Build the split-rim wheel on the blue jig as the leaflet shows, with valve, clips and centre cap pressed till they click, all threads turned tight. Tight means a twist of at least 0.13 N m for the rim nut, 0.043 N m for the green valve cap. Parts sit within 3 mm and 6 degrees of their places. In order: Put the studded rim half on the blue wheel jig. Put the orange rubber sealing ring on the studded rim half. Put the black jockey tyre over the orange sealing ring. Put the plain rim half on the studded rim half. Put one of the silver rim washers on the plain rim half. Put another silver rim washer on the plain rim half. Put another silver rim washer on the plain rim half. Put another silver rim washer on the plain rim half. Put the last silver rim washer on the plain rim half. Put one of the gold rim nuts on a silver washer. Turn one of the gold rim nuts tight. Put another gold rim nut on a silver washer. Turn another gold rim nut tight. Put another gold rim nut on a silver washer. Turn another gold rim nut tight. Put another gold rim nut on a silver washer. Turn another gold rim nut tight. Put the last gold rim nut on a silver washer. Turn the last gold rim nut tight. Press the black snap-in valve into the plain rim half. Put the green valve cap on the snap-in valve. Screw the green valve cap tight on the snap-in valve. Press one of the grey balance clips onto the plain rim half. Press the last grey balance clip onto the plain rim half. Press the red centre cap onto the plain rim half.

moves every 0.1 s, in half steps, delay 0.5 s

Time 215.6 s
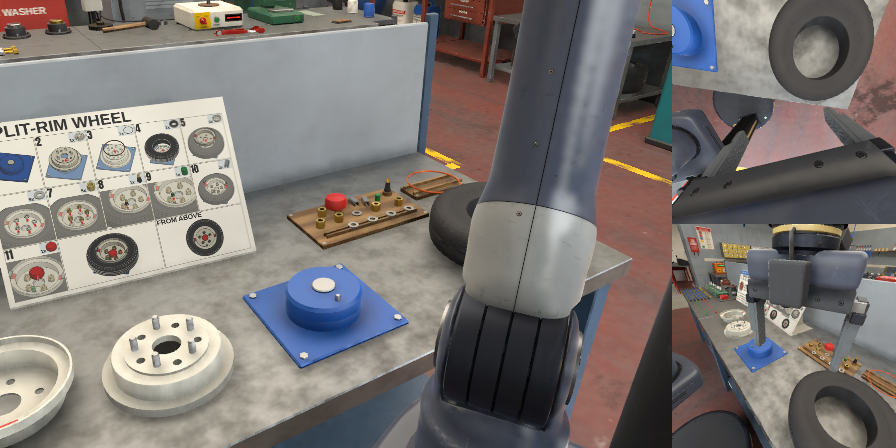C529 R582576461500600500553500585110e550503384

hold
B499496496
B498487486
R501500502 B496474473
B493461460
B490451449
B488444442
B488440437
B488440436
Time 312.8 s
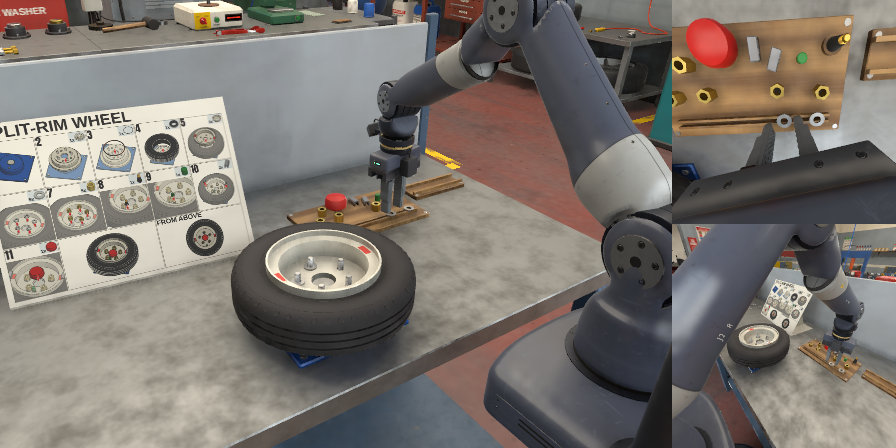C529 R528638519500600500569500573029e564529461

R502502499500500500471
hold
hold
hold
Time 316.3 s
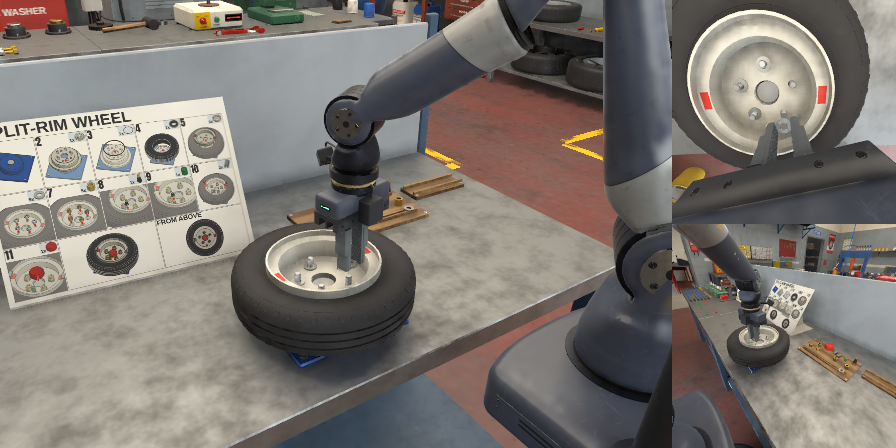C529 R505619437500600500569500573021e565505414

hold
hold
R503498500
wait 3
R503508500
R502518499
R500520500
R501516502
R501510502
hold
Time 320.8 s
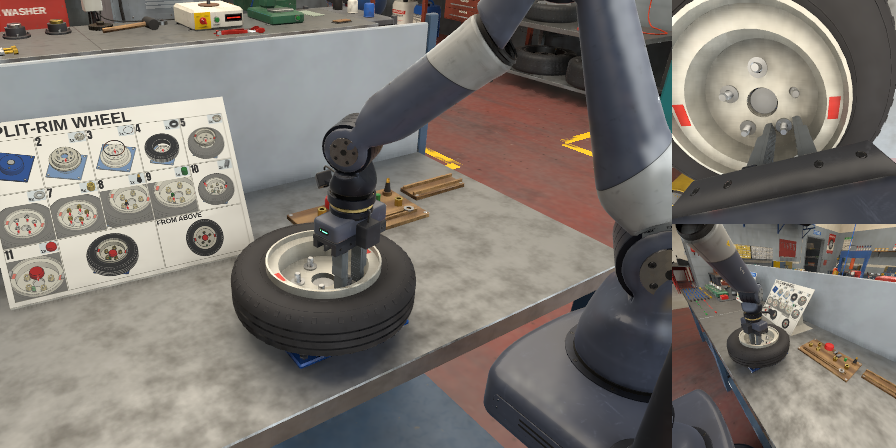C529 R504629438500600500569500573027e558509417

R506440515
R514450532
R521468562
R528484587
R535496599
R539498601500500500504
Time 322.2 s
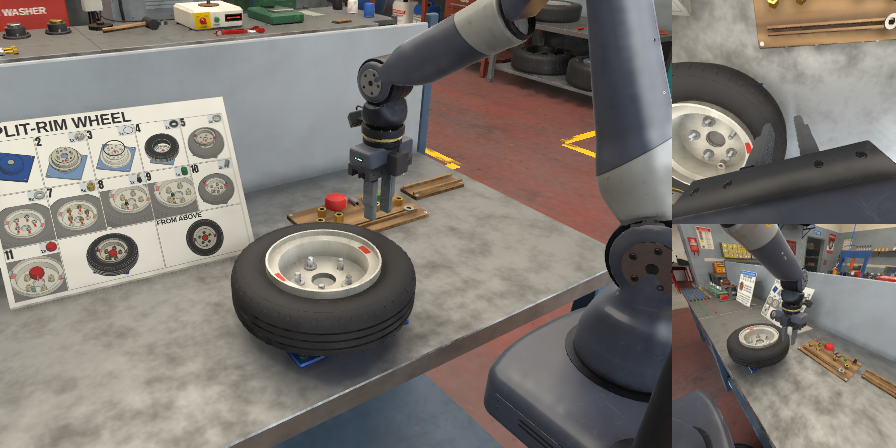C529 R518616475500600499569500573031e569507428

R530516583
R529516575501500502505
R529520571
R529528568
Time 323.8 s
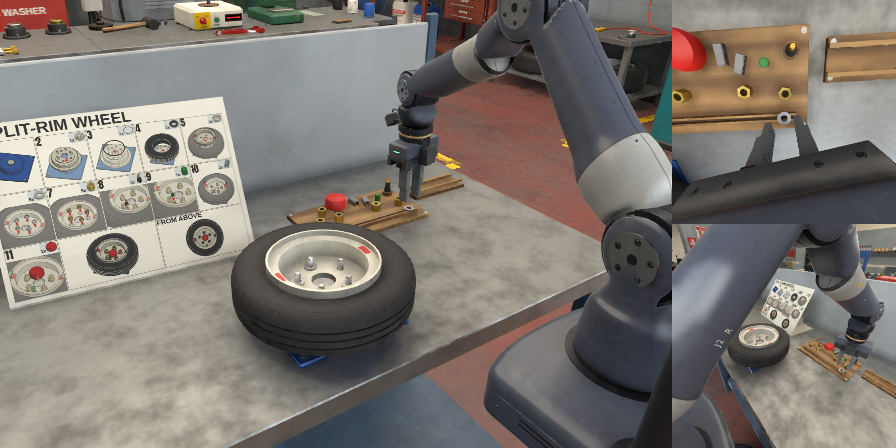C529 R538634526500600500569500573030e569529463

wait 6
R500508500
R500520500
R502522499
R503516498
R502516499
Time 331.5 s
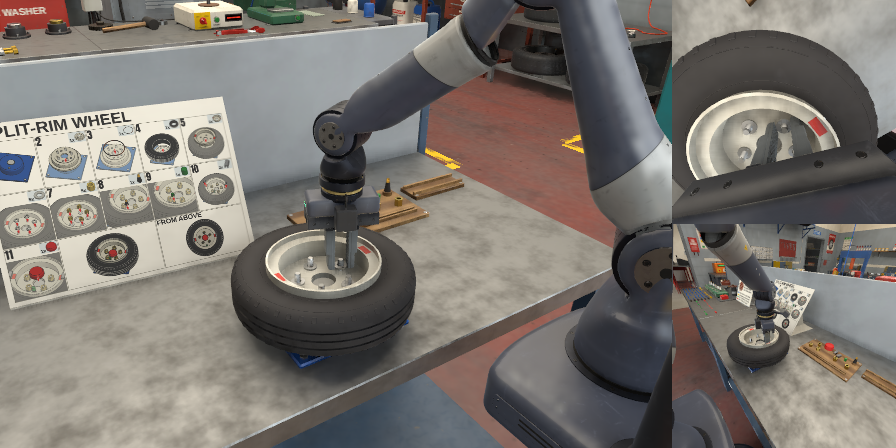C529 R501629450500600500598500519021e556511423

hold
hold
hold
hold
R502474499
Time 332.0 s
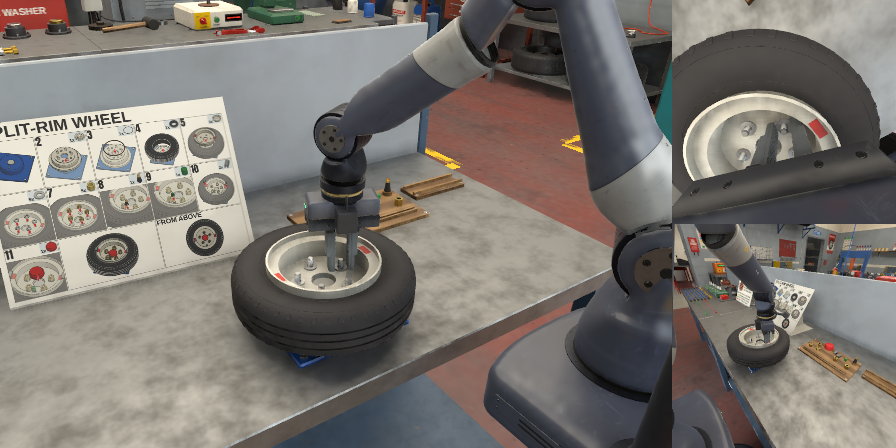C529 R501629450500600500598500519022e556512423

R500450500498498501500
R500440513498490501500
R499446531500478500500
R493464558500456500500
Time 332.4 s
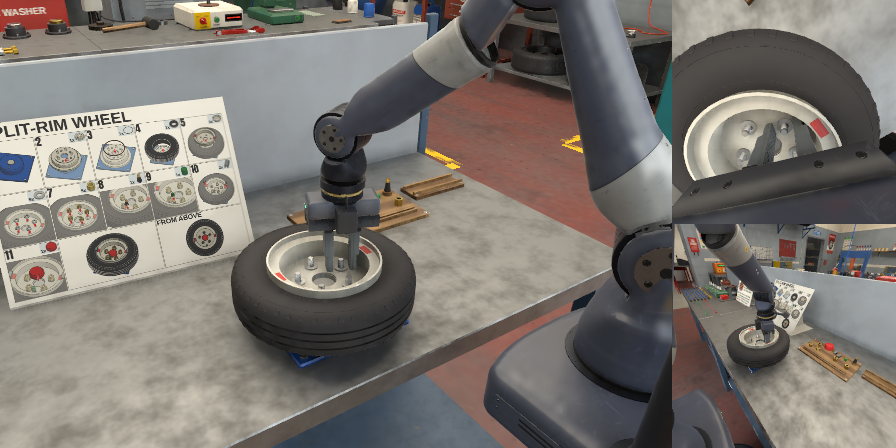C529 R501629450500600500598500519026e556512423

R490484583500434500500
R489496598500424500500
R488502600500420500500
R484506598502420499500
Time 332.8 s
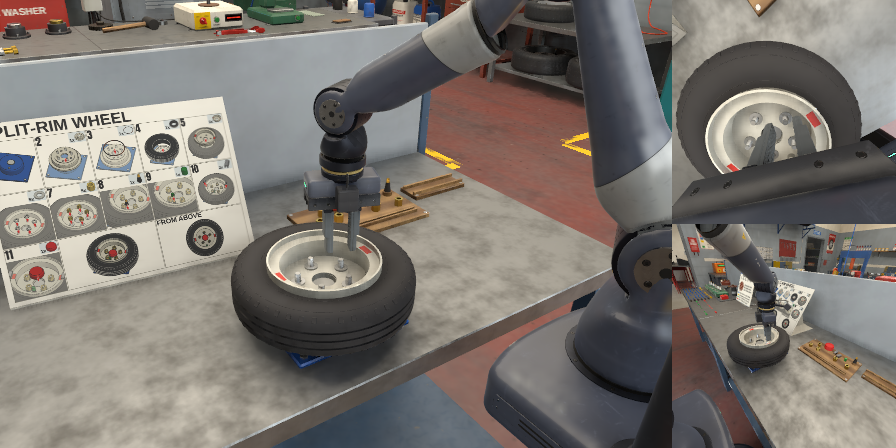C529 R500618453500600500596500527027e561509421

R481510594503424500500
R482514592501426502500
R485520586500430500500
R486526581501434502500
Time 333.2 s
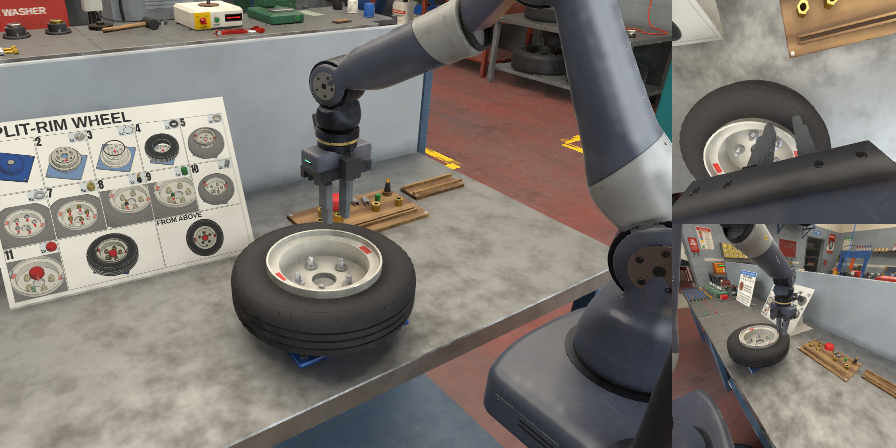C529 R498616473500600499569501573027e557514431

R487530572501440502500
R489540558501450502500
R491550544503464500500
R492546523503478500500
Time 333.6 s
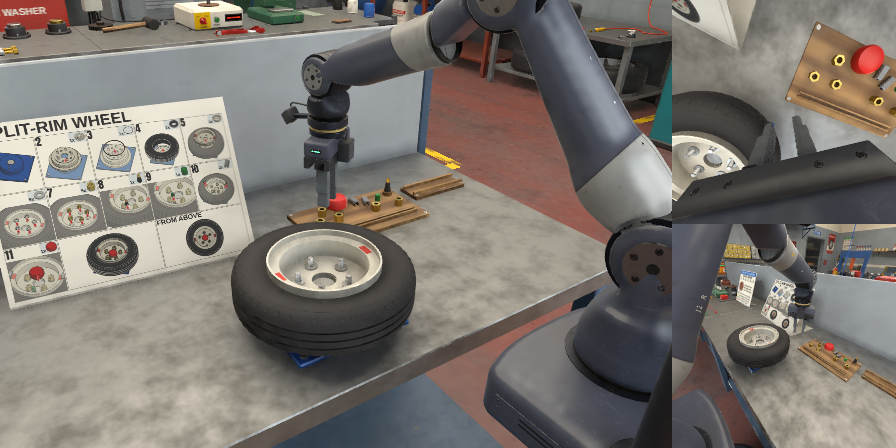C529 R494619490500600499526500597027e553521440

R496536508501490502500
R498518501
R502506499500500500500
hold
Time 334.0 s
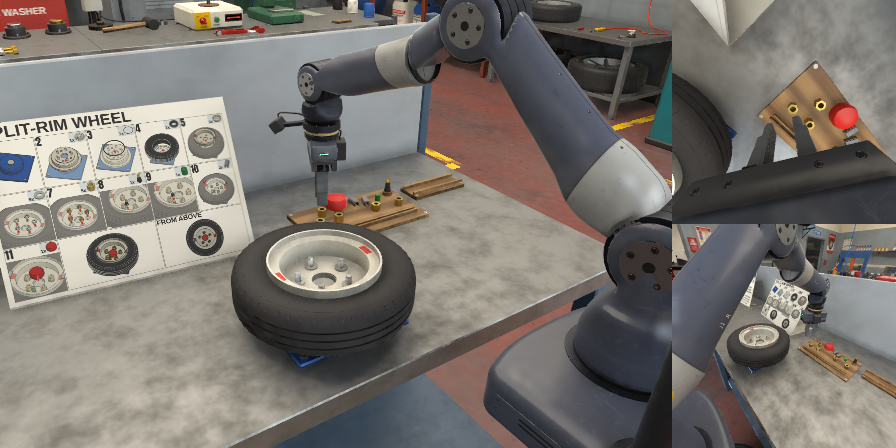C529 R491627505500600499485501599027e548532451

hold
hold
hold
hold
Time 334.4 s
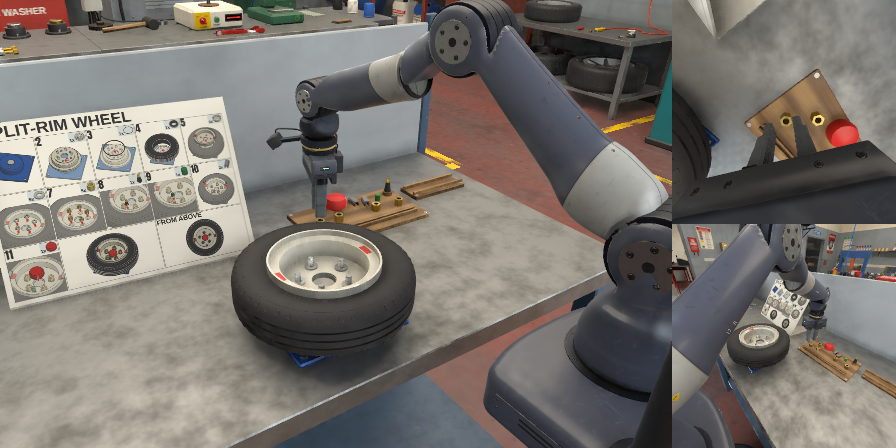C529 R490634507500600500478500597027e545538454

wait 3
R502498499
hold
hold
R505514504
R509530508
R508534507
R506526501
R503514498
hold
hold
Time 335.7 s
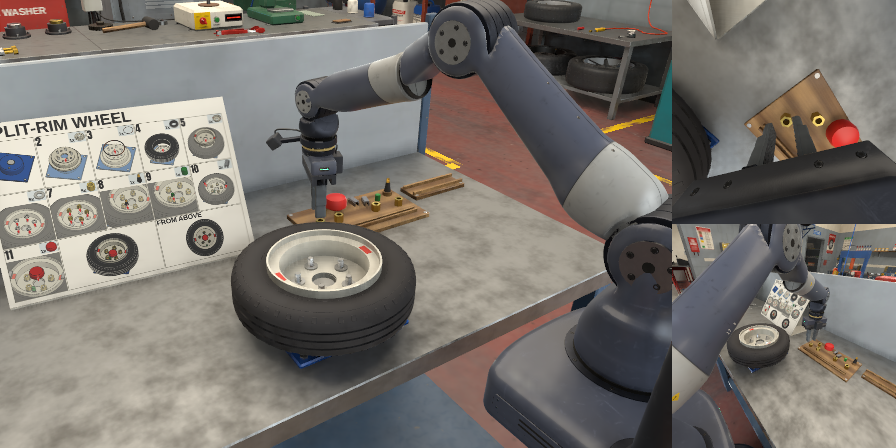C529 R490635507500600500478500598027e545539455

R502498499500500500473
hold
hold
hold
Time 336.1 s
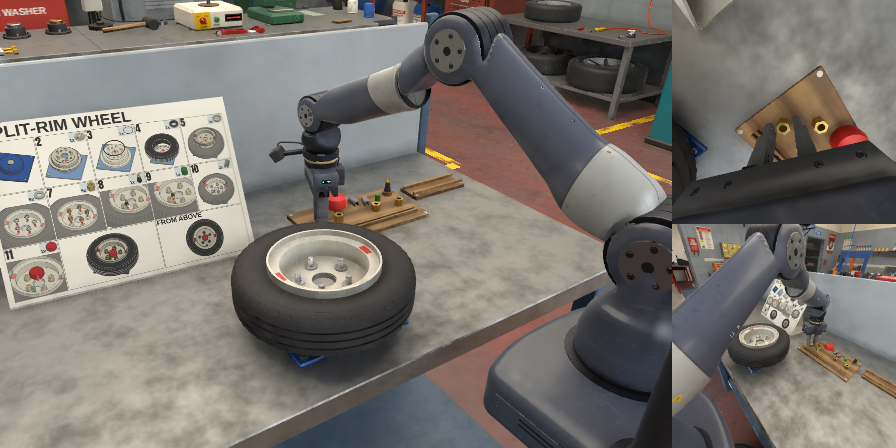C529 R491641508500600500478500598027e544541456

hold
hold
R500472497
R500444493500496500500
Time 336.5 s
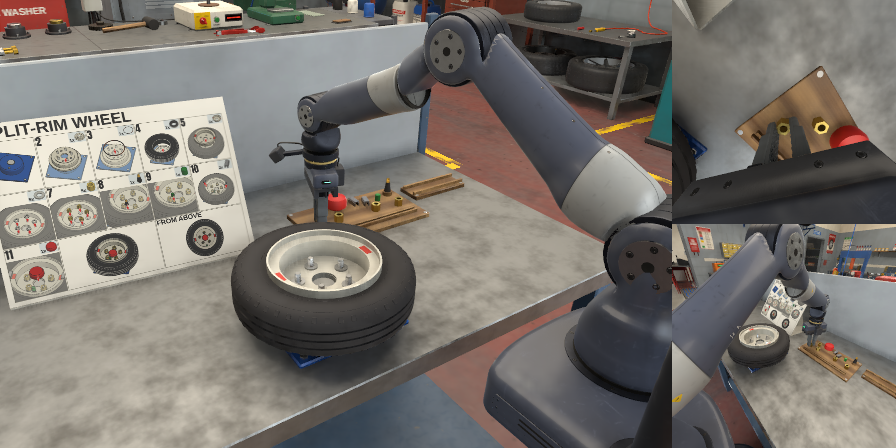C529 R491641508500600500478500598017e544541456

R498422481500480500500
R498416464500462500500
R499422443500440500500
R501438429500424500500
R503454420500414500500
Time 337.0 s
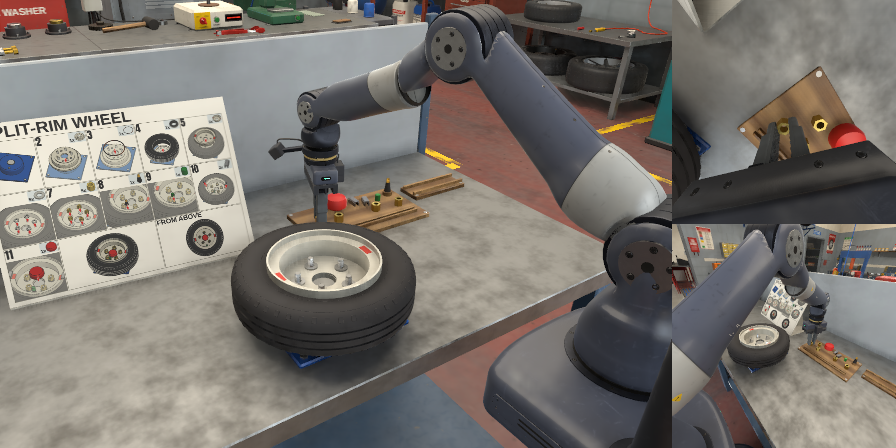C529 R491637508500600500477500597016e544541456

R500468417500412500500
R497480420500412500500
R498486421499412498500
R501490422497412500500
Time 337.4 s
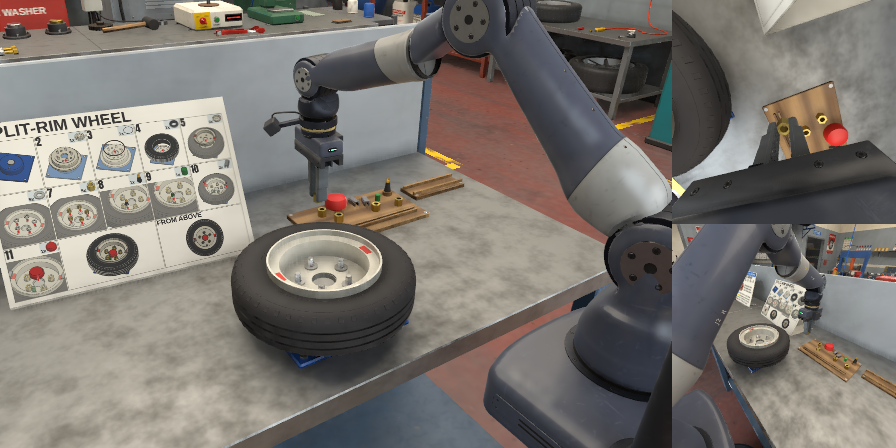C529 R490621498500600500445500584016e548530448

R504494422498412501500
R505498424500412500500
R502500423500410500500
R502504426498414501500
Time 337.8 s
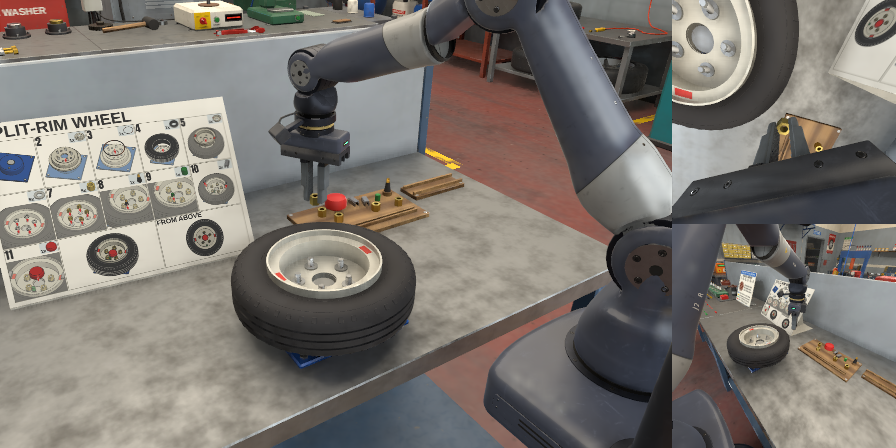C529 R490615481500600501405500532016e551520437

R501508432498422501500
R500514450500442500500
R499516468500464500500
R501512484500482500500
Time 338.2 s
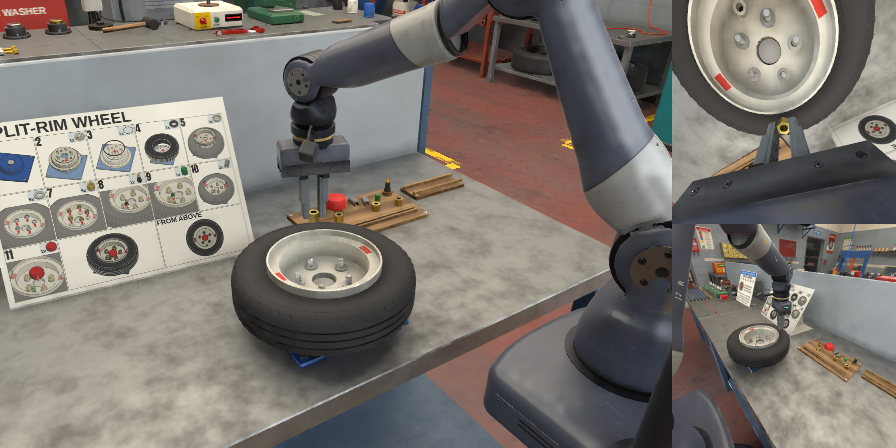C529 R490614464500600500406500466016e553515428

hold
R503498500498500501500
hold
hold
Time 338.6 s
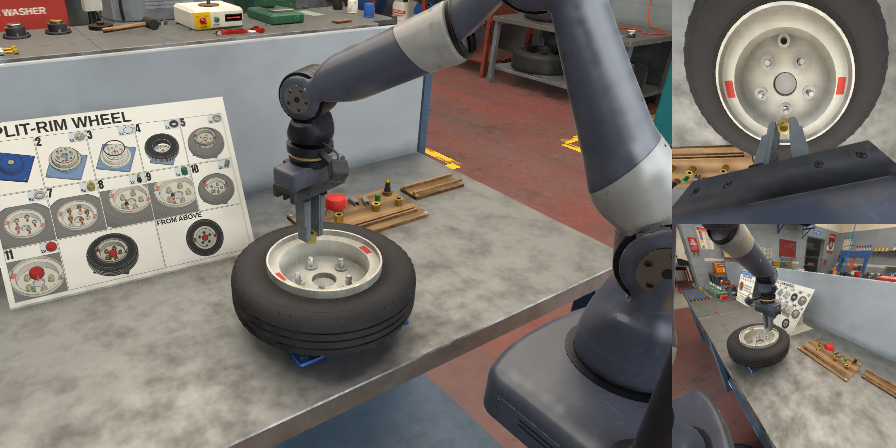C529 R489617451500600500435500424016e554512422

hold
hold
hold
R503508500
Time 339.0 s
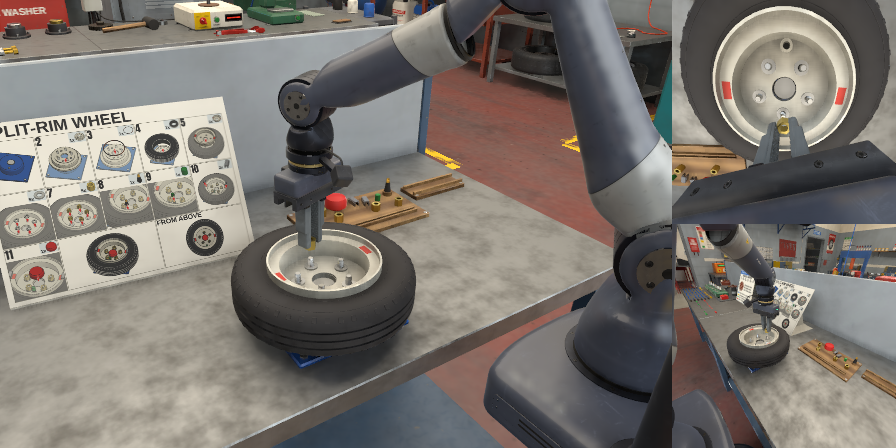C529 R489618450500600499439499421016e553513422

R503518500
R503520500
R503518500
R502512499
hold
R503498500
hold
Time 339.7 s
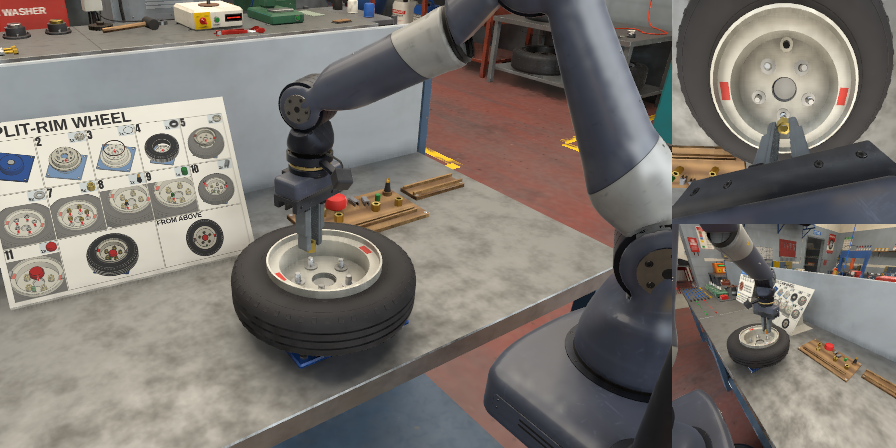C529 R489620450500600499438499421016e553513422

hold
hold
hold
hold
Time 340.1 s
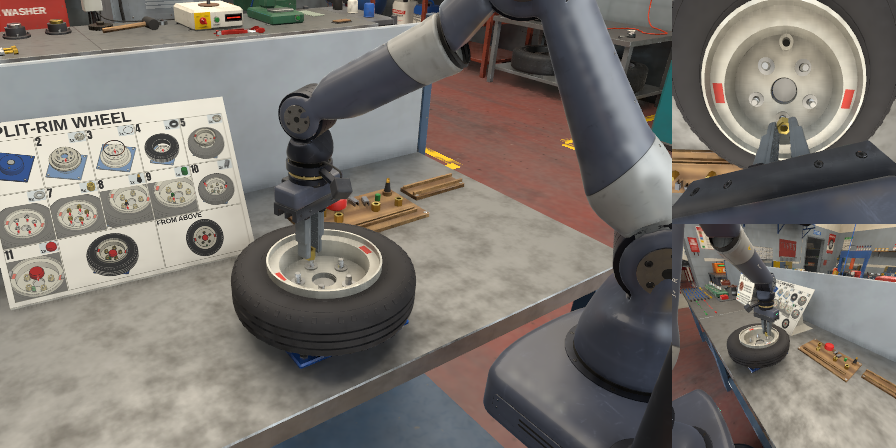C529 R489623450500600499438499421016e551514423

hold
hold
R504500499
R506504501
R504510502
R503512500
R503512500
R502506499
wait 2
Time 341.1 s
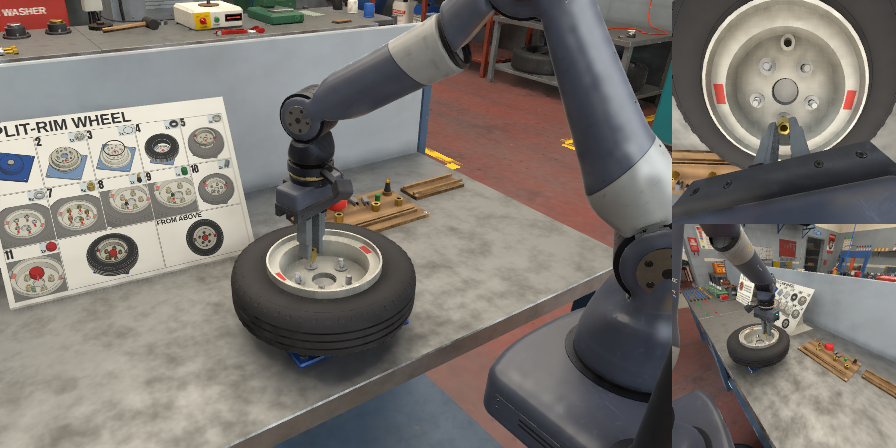C529 R489623450499600499438499421016e551514423

R503502500500546500500
R503502500500592500500
R504502502500610500500
R503502500499612498500
R503502500499612498500
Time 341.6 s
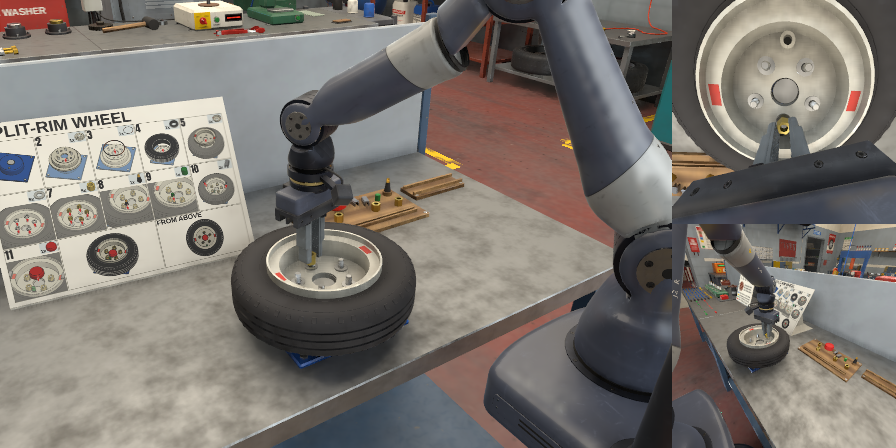C529 R489625450499600500438499421016e550515423

R502502503500614500500
R502502503500614500500
R504502502500612500500
R502502503500612500500
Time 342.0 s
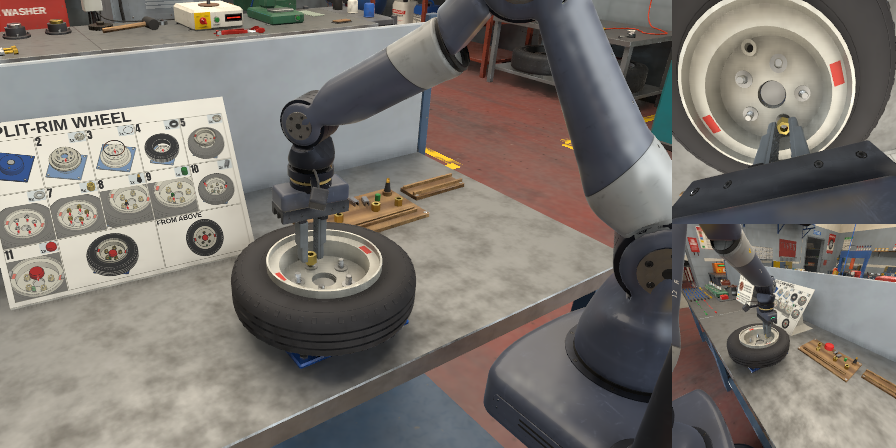C529 R489625450499600500407499464016e551515423

R502502503499614498500
R502502503499612498500
R502502503500612500500
R502502503500612500500
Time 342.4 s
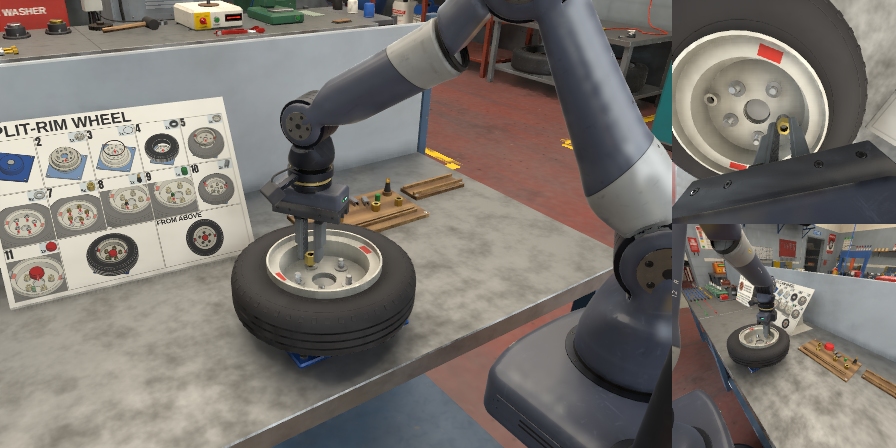C529 R489625450499600500411499545016e550515423

R502502503500612500500
R502502503502612499500
R502502503500612500500
R504502502500614500500
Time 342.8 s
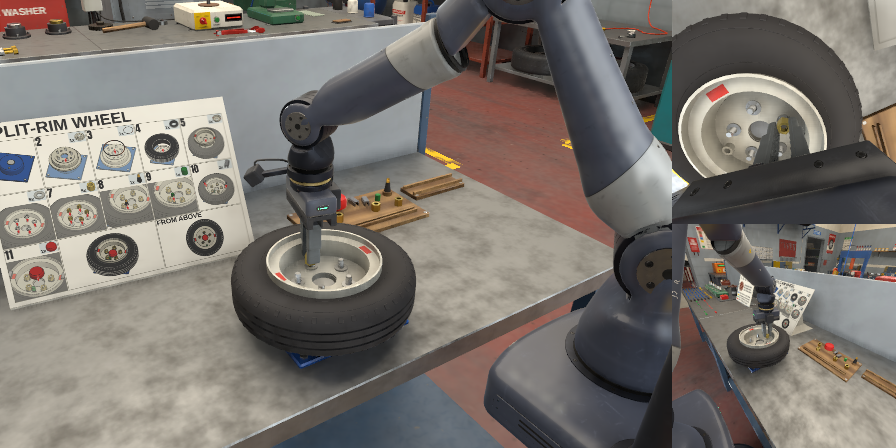C529 R489625450500600500484500599016e550515423

R504502502500612500500
R504502502500612500500
R504502502500612500500
R504502502500612500500
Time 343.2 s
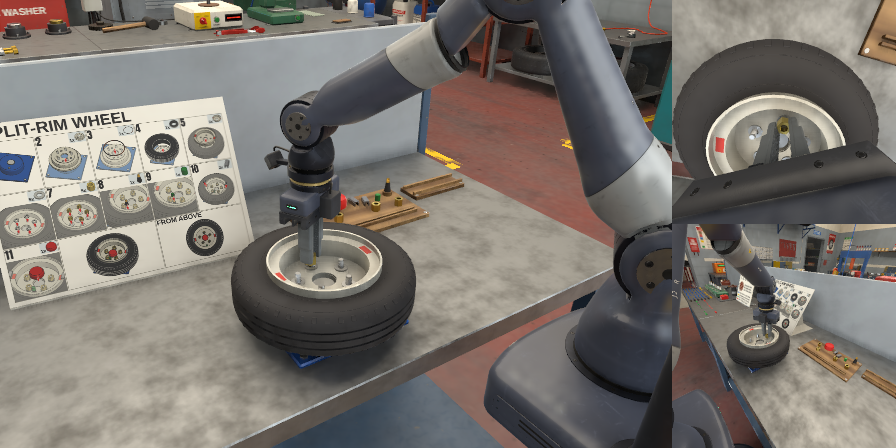C529 R489625450500600500553500585016e550515423

R504502502499612498500
R506502501499612498500
R506502501500614500500
R506502501502612499500
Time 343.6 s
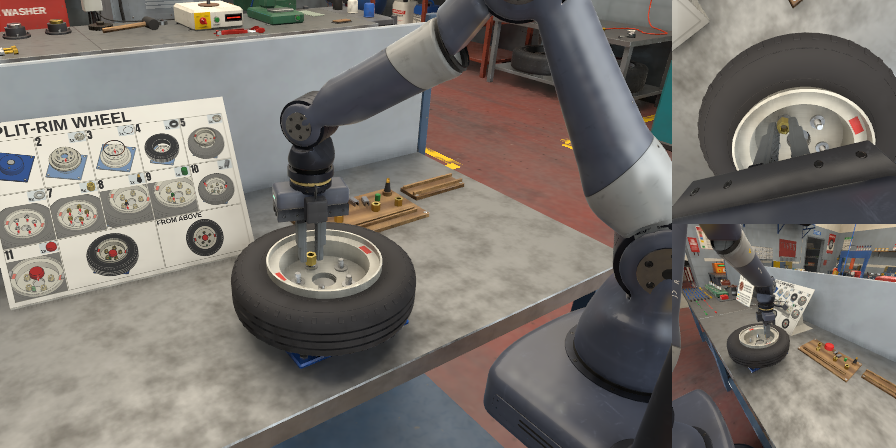C529 R489625451500600500599500517016e550515423

R506502501499612498500
R506502498499612498500
R506502498500604497515
R506502498502566499507
